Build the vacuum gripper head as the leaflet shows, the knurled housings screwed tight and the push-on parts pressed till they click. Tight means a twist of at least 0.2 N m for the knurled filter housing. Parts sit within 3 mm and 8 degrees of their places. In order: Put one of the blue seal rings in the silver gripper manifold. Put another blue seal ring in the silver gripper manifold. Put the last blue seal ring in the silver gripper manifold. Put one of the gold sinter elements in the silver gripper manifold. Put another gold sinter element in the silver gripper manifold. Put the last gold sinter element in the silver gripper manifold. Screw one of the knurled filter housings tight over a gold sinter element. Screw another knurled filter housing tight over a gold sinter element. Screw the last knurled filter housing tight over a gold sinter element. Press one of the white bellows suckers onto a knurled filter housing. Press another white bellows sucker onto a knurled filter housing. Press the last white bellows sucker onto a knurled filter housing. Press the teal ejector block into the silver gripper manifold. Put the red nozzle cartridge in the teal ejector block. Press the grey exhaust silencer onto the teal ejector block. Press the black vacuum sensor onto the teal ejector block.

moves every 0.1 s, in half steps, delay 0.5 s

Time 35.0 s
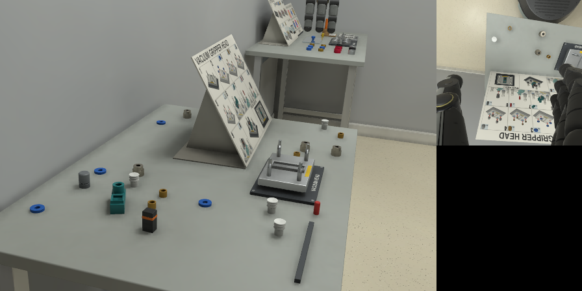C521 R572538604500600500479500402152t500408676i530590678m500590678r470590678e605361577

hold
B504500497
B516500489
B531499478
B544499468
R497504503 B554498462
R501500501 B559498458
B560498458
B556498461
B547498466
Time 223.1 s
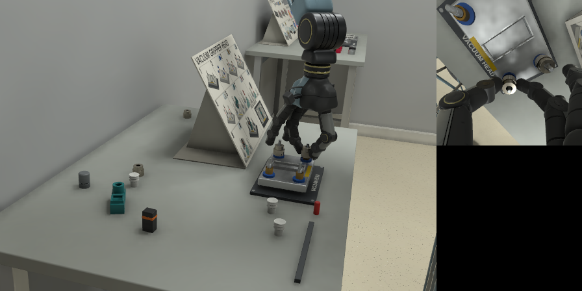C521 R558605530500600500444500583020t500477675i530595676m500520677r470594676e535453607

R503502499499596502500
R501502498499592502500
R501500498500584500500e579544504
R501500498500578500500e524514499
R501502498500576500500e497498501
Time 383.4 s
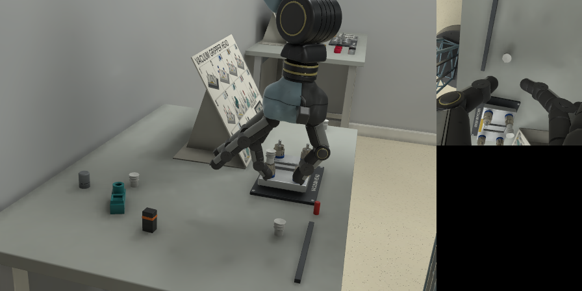C521 R534593460495600501400495505037t500469676i530624657m500529678r470622659e491443532

hold
hold
R500510500
R500522500
R500532500
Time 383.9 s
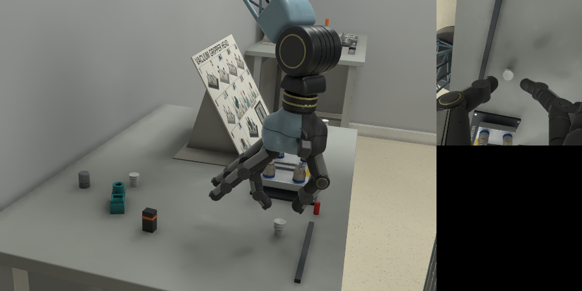C521 R533603456494600501400494502037t500469676i530624657m500529678r470622659e491454525

R499534502
R499534502
R500530500e504528501
R500522500
R503514499
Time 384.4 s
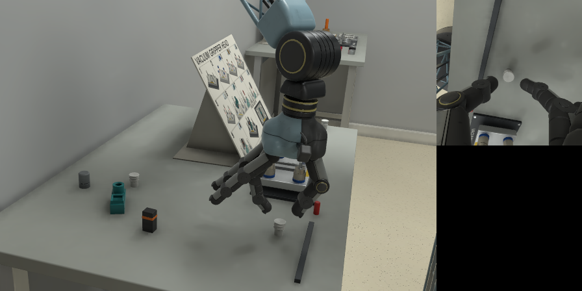C521 R534606456494600500400494502037t500469676i530624657m500529678r470622659e491456525

R501506498
R500502500
hold
hold
Rt500504500m500497500r500503497
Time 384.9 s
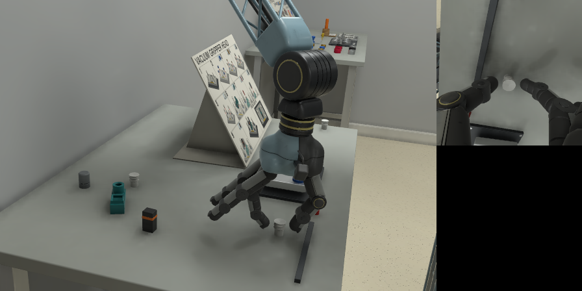C521 R533614456494600500400494502037t500469676i530624657m500529678r470622659e492463524

R497500501t500505500m500495500
Rt500505500
Rt500505500m500495500r500503497
Rt500505500m500495500
Rt500505500m500495500
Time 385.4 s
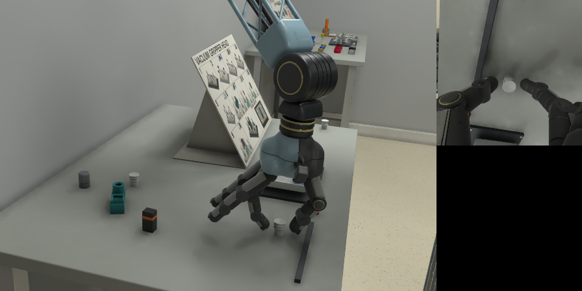C521 R534614456494600500400494502037t500469676i530624657m500529678r470622659e492464524

Rt500505500m500495500
Rt500505500m500495500
R502498501t500505498i500499501m500492497r500503497
R502494501t500514494i500494505m500478490r500500499
R500484500t500523489i500493506m500465481r500497503
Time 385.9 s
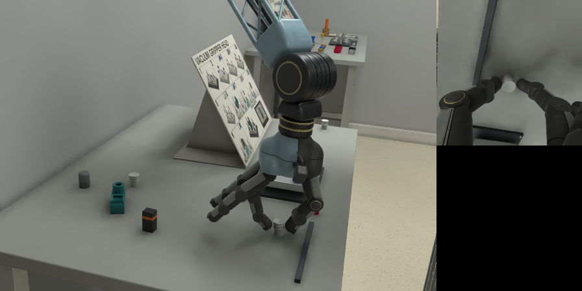C521 R533614456494600500400494502022t500476676i530624657m500522678r470621661e492463524

R500472500t500525488i500492506m500463480r500494504
R502458501t500525488i500492506m500463480r500494504
R502444504i500492506r500493505e495456516
R503428509i500492505r500492505e496444521
R507418519i500492505r500492505e496430528
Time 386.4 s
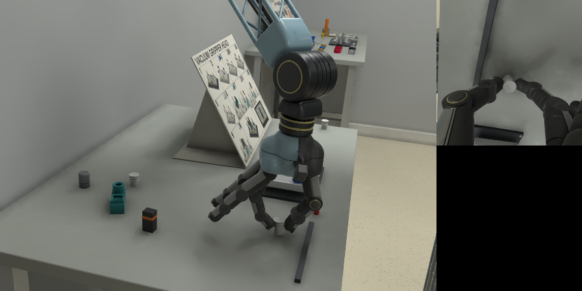C521 R533614456494600500400494503016t500479676i530621660m500518677r470618663e492463524

R513414535i500492505r500494504e500424536
R521420555500498500500i500492505r500494503e505426551
R529442576501496498500i500492504e512444565
R532466593501496498500
R535484600501496498500i500495502r500496502
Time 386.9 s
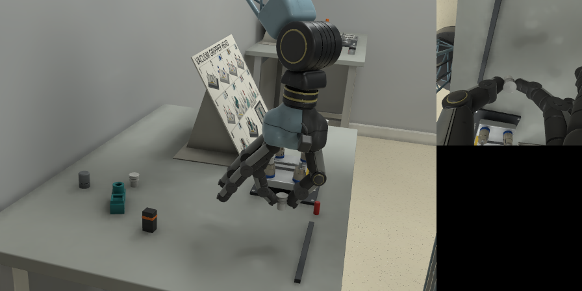C521 R534599458494600500400494503015t500480675i530609669m500518677r470607670e491453527

R537496601500496500500e526490584
R534504597500496500500i500497501r500496502e529498586
R533510591501496498500e533506581
R529522576
R522530558501498498500
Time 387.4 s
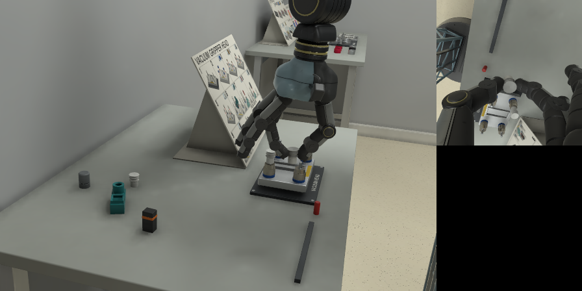C521 R539584473494600500400494500015t500480675i530598675m500518677r470600674e493437542

R512538532
R505536511
R501524498
R498508499
hold
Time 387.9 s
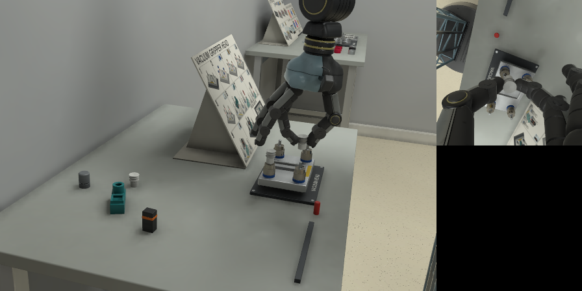C521 R549587498495600499400494497015t500480675i530594676m500518677r470596676e500437563

hold
hold
hold
R500504500
R499510502
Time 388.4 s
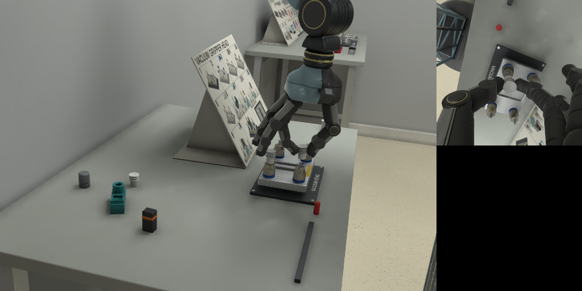C521 R549593500495600500400495496015t500480675i530594676m500518677r470596676e502443565

R499514502
R500512500
R500510500
R499512502
R499512502
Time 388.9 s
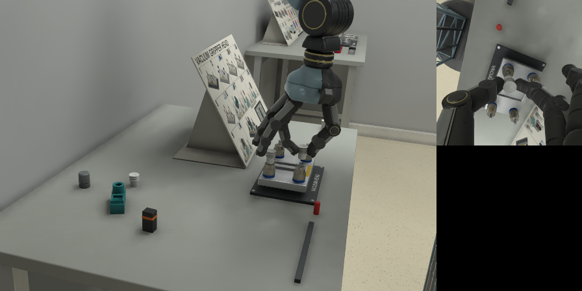C521 R549594501495600500400495496015t500480675i530594676m500518677r470596676e502443565

R502512501
R502512501
R500512500
R500512500
R502514501e504516508
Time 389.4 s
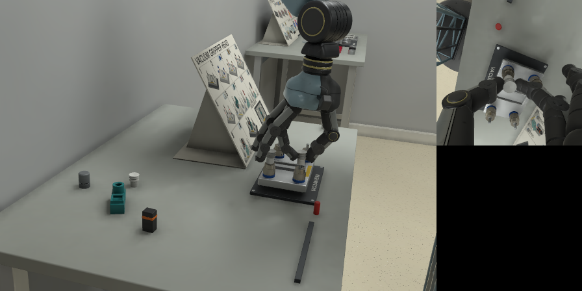C521 R549597501495600500400495496015t500480675i530594676m500518677r470596676e502446565

R500500500e498498499
R499498502500500500500
hold
hold
hold
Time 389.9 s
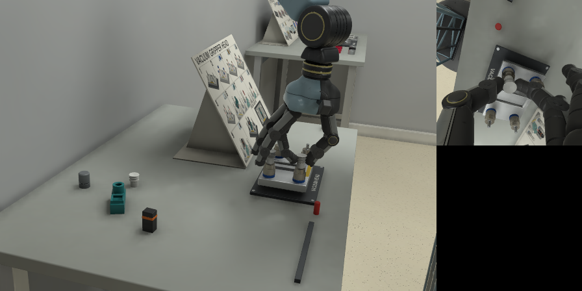C521 R549599501495600500400495496014t500481675i530594676m500518676r470596676e502448565

hold
Rt500523490m500466484r500499500
Rt500511496m500484494
R499498502t500499500m500499500r500501500
Rm500501500r500501500
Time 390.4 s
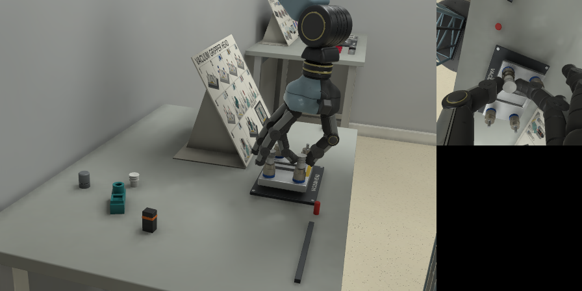C521 R549599501494600500400494496014t500480675i530594676m500518676r470596676e502448565

hold
R502496501t500500499
R500486500t500499500i500502499m500501500r500502499
R499474502t500494500i500507497m500506500r500507497
R503462509t500491500i500518490m500509500r500516491
R507458522i500520488m500507501r500520487
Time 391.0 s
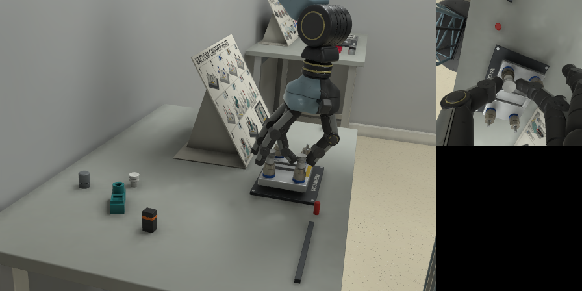C521 R549598501495600500400495496019t500478676i530594676m500520677r470596676e501448565

R517464547t500496500i500519487r500516488e526462548
R524476573i500513490r500511491
R532486590r500508493
R535492600i500504497
R535498600500500500500i500502499r500504497e565472591
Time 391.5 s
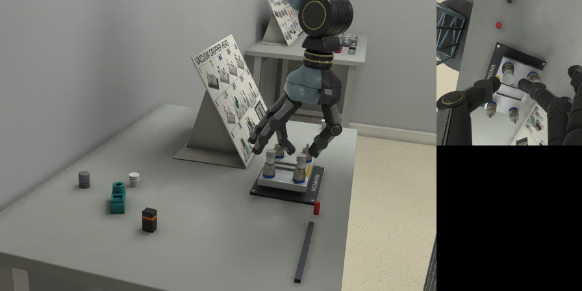C521 R549592502494600500400494496032t500471676i530606670m500527677r470607671e501443565

R534500601i500502499e570472587
R534500601e571466581
R533500603e576464574
R534502604
R537504604
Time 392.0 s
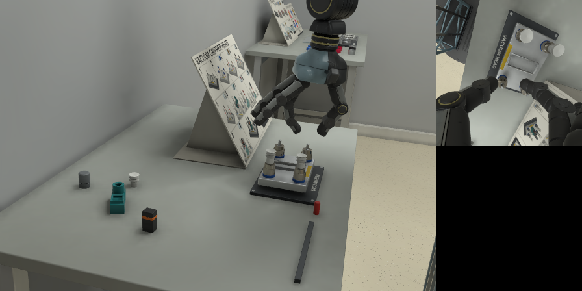C521 R556587523494600499400494496036t500469676i530623658m500529678r470623658e511433582

R535502602
R534500601
R534498601e583460548
R534498601
R534498604
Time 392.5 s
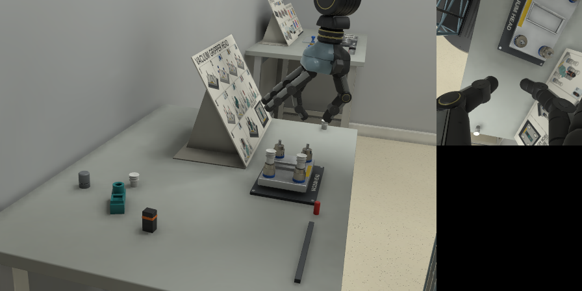C521 R565588549494600499400494496036t500469676i530624657m500529678r470625657e531425603

R533500603
R534500601
R534500601
R535502602
R535506600
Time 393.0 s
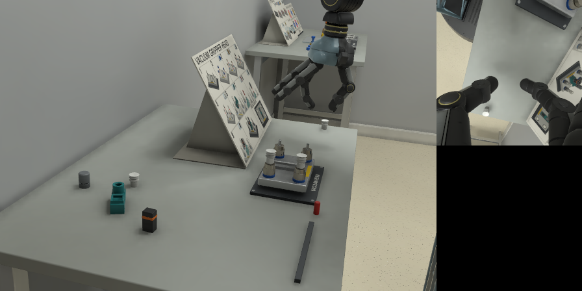C521 R574588573494600499400494496036t500469676i530624657m500529678r470625657e552415617

R530522592
R527538580
R519552558
R512558537e532554521
R505554515e516554515
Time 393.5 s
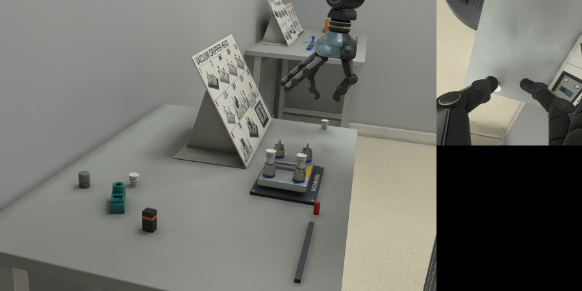C521 R583588603494600499400494496036t500469676i530624657m500529678r470625657e573407624

R501542506e502546508
R500522500e493524503
Re497508501
R500500500
R500500500
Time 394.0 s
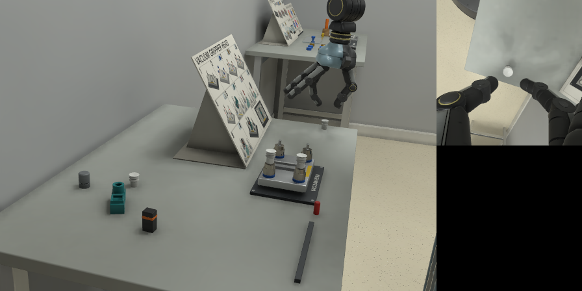C521 R589600618494600499400494496036t500469676i530624657m500529678r470625657e587414631

R498502499
R497510498
R496520499
R496528499
R498532499
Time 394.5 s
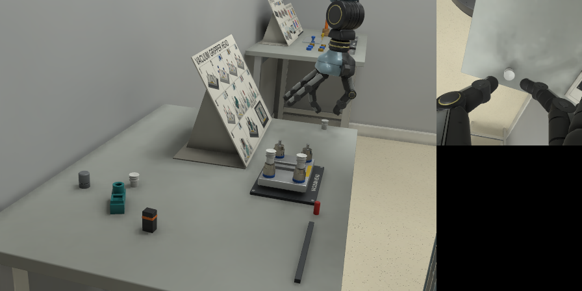C521 R589604619494600500400494496036t500469676i530624657m500529678r470625657e588420632

R500530500
R500528500
R500520500
R500514500
R500506500
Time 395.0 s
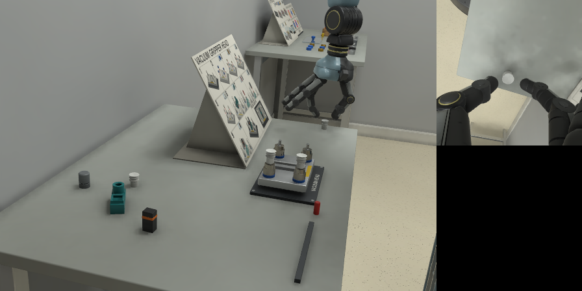C521 R588609619494600499400494496036t500469676i530624657m500529678r470625657e587424632

hold
hold
R498500499t500501500m500498500
R498502499t500505500m500495500
Rm500495500
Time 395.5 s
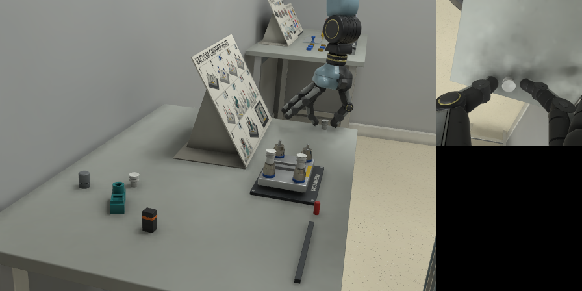C521 R588614619494600499400494496036t500469676i530624657m500529678r470625657e586430633

Rt500504500m500495500
Rt500504500m500495500
Rt500504500m500495500
Rt500504500m500495500
Rt500504500m500495500
R500496500t500500501m500499499
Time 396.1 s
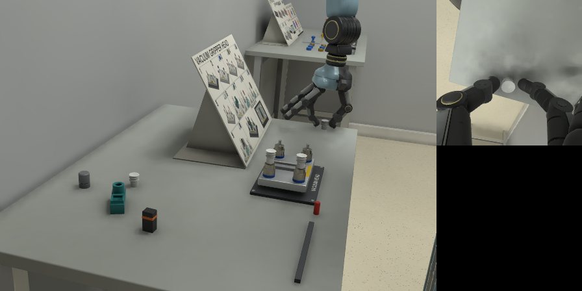C521 R588615619494600500400494496028t500473676i530624657m500524678r470625657e586431633

R500494500t500509497i500497502m500485494r500497502
R498484499t500519492i500494505m500471486r500494505
R498472499t500526488i500493506m500463480r500493506
R498456499i500492506r500492506
R501444496t500525488i500492506m500463480r500492506
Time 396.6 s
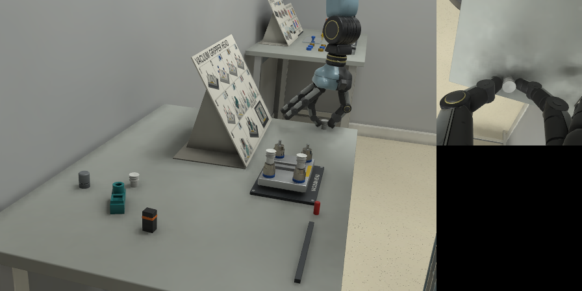C521 R588615619494600500400494496019t500477676i530624657m500519679r470625657e586431633

R498428489i500492506r500492506
R494418480t500525489i500492505r500492505
R486414462i500492505r500492505
R481420442i500492505r500492505
R472444422i500492505r500492505
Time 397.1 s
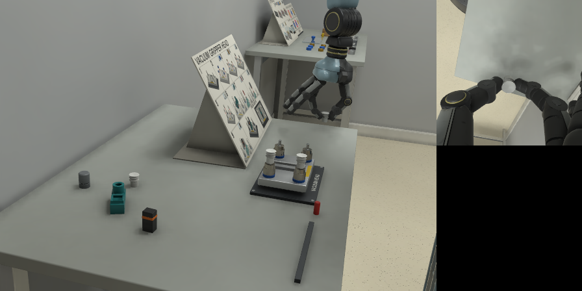C521 R588607619494600500400494496015t500479675i530615665m500517677r470616664e586425632

R467468409i500494503r500492504
R465488400
R466496399
R467500397i500497501r500497501e422528473
R466500399
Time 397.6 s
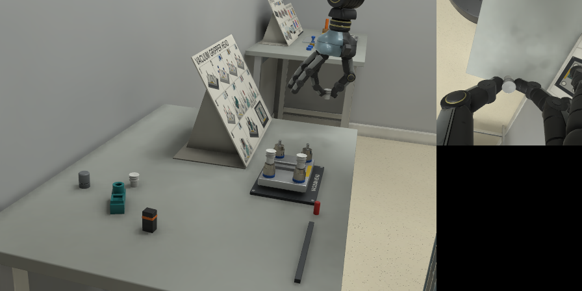C521 R585587609494600500400494496015t500479675i530604672m500517677r470604672e581405627

R466500399
R465500398
R466500396e420542457
R466500396
R467500397
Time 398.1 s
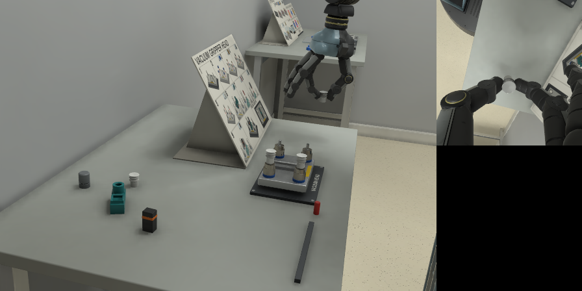C521 R576584583494600500400494496014t500479675i530597675m500517677r470596676e561406619

R466500399
R467504397e424542441
R469510405e431546440
R475522421e445554449
R479530441
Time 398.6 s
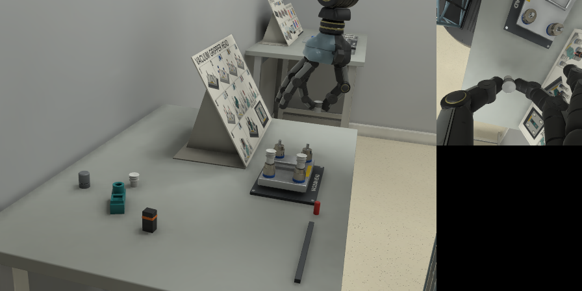C521 R567584557494600500400494496014t500479675i530596676m500517677r470595676e539415608

R489536466
R496536488
R500522500
hold
R500500500
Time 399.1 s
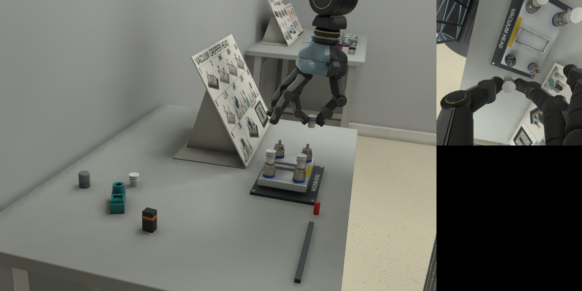C521 R559587533495600500400495496014t500479675i530596676m500517677r470595676e520427593

hold
hold
R500504500
R500508500
R501510498
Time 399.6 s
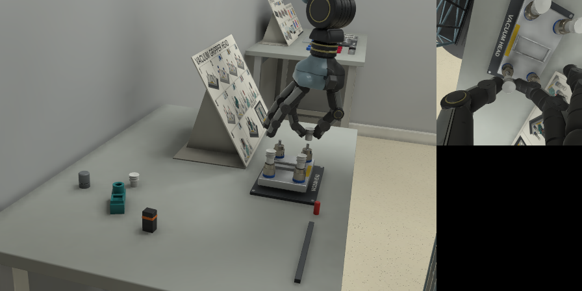C521 R558593530494600500400494496014t500479675i530596676m500517677r470595676e517435589

R500510500
R500512500
R500512500
R500512500
R500512500
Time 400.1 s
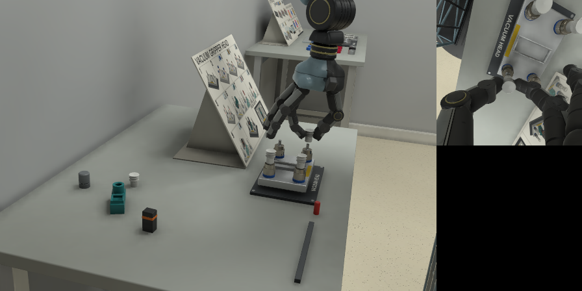C521 R558594530494600500400494496014t500479675i530596676m500517677r470595676e517436589

R500510500
R500510500
R500512500
R500512500
R500500500
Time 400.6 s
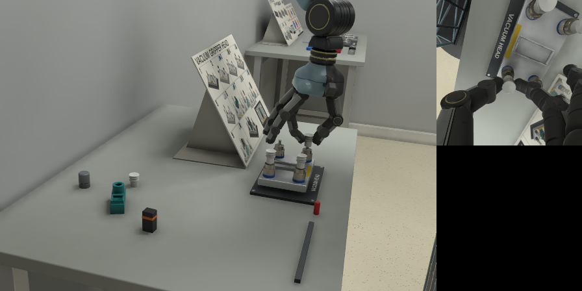C521 R558597530494600500400494496014t500479675i530596676m500517677r470595676e517439589

hold
hold
hold
hold
hold
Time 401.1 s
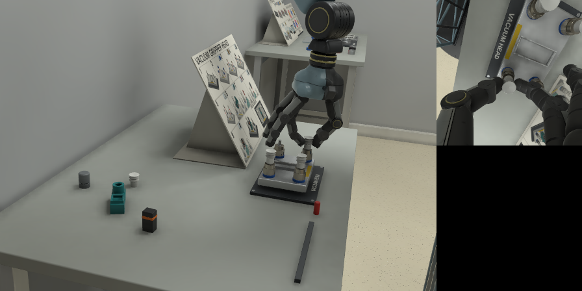C521 R558599530494600500400494496014t500479675i530596676m500517677r470595676e517441589

R500500500t500522490i500499501m500467483
Rt500510496i500499500m500484494
Rt500499500i500500499m500499500
R501498498i500501500m500501500
Ri500501500
R500496500t500500499
R500486500t500498500m500501500
R498474499t500494500i500505497m500506500r500505497
R493460496500502500500t500491501i500517491m500510500r500516491
R481454490500506500500t500493500i500519489m500508500r500517491
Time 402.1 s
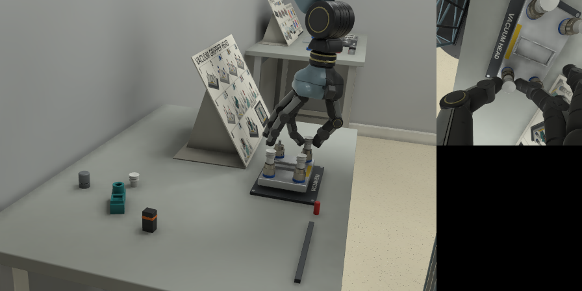C521 R558599530494600500400494496018t500477675i530595676m500518678r470595676e516441589

R454460475500514500500t500497500i500516489m500504500r500520487
R430474461500522500500i500512490r500515489e477454463
R409486452500528500500i500509492r500511492e471464450
R403494448500530500500i500507495r500506495e467470445
R400496448500532500500e468472443
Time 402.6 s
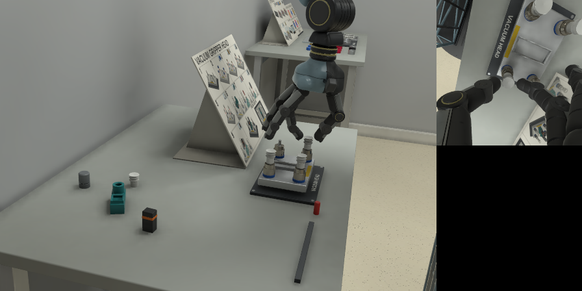C521 R557594530494600500400494497029t500472675i530603673m500524678r470600673e516436588

R403500448500532500500r500501499e471476450
R401500454500530500500e475480447
R398500459500530500500
R394500464499530502500
R395500467499530502500
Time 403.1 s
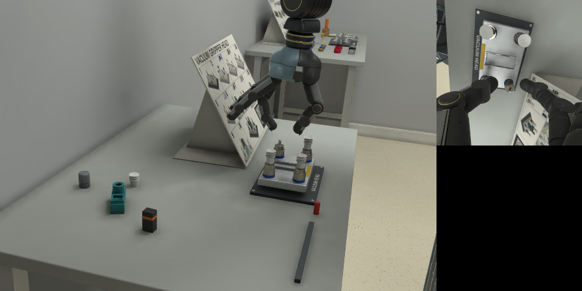C521 R539587520494600501402494517036t500469675i530623658m500528678r470623658e509424578

R394500476500532500500e483484453
R392498479500532500500
R390500485499530502500
R388500491499530502500e489496466
R388502496499530502500e491506477
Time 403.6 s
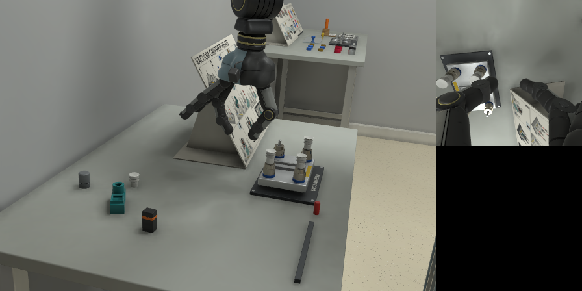C521 R516587509495600503409495541036t500469675i530624657m500528678r470624657e502418563

R390506497500530500500e492520487
R397520499502530501500
R409536500502526501500
R435552500501518503500
R461560501499512502500
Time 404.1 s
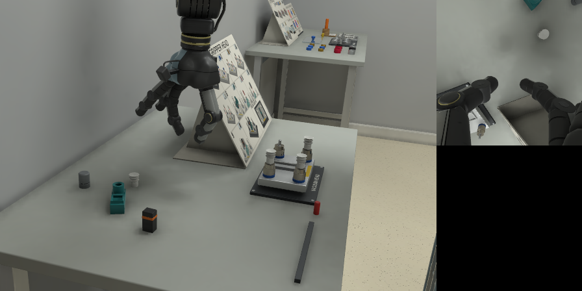C521 R485587503496600504426495567036t500469675i530624657m500528678r470624657e498415551

R482556502
R494544501
R502524501
R502508501501500503500
hold
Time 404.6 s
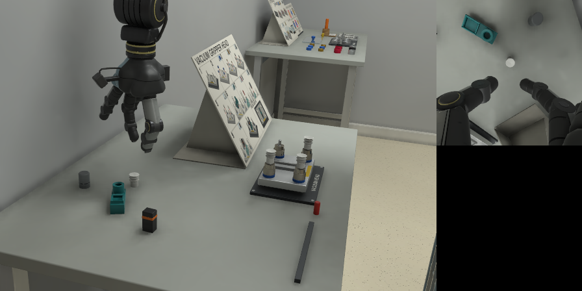C521 R460594503498600505444495583036t500469675i530624657m500528678r470624657e496426549

R501500498
hold
hold
R501510498
R501520498
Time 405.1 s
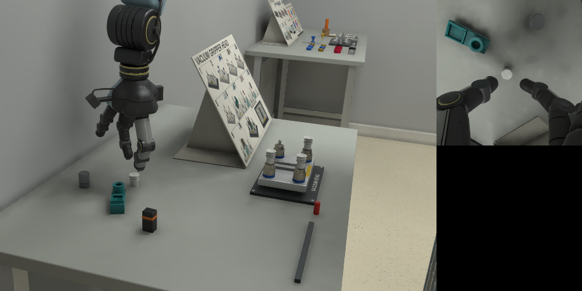C521 R458604503498600505447495584036t500469675i530624657m500528678r470624657e495435547

R499530497
R498532499
R500532500
R502528501
R500520500
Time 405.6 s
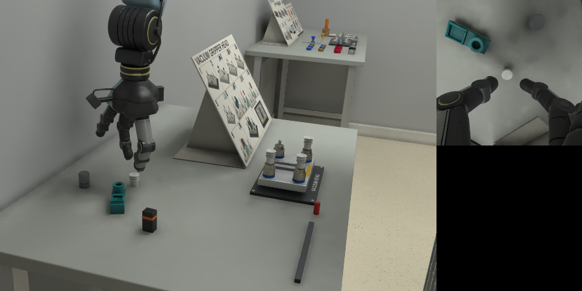C521 R458604503497600505447494584036t500469675i530624657m500528678r470624657e494436547

R500514500
hold
hold
hold
hold
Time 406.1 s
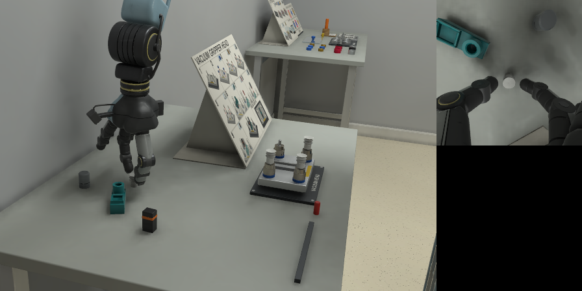C521 R458612502497600505447495584036t500469675i530624657m500528678r470624657e494443545

R500502500t500501500m500499500
R502504501t500504500m500495500
hold
Rt500504500m500496500
R499500502t500504500m500495500
Rt500504500
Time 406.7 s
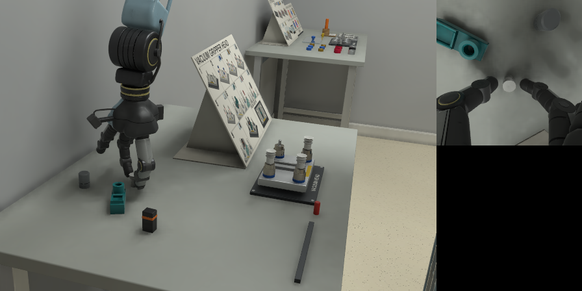C521 R458614502497600505447494584036t500469675i530624657m500528678r470624657e494444545

Rt500504500m500496500
Rt500504500m500495500
R500496500t500504500
R500492500t500499500m500499499
R500482500t500509497i500497503m500485494r500497503
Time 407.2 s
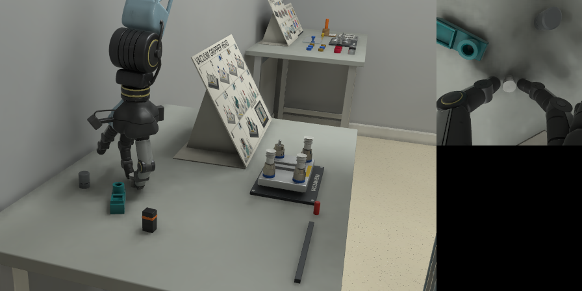C521 R458615502497600505447494584026t500473675i530624657m500523678r470624657e494445545

R504472501t500518492i500493506m500471486r500493506
R518462498t500525488i500493506m500463480r500493506
R538454494i500492506m500465481r500492506
R562450490t500525489i500492506m500464480r500492506
R581450489500502500500t500524490i500492506r500492506
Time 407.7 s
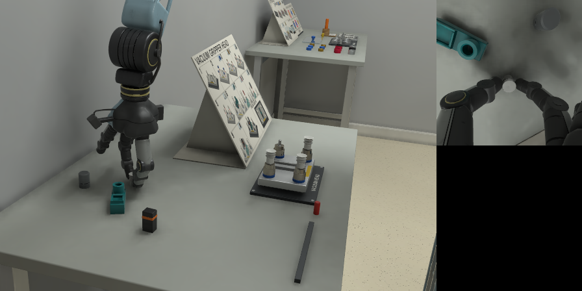C521 R458614502497600505447494584019t500477676i530624657m500519678r470624657e494444545

R594454488i500492505r500492505
R602456491501502498500i500492505r500492505
R606458491i500493504r500492505e510462518
R608460492499502497500i500493504r500492504e514476533
R610462501499504497500
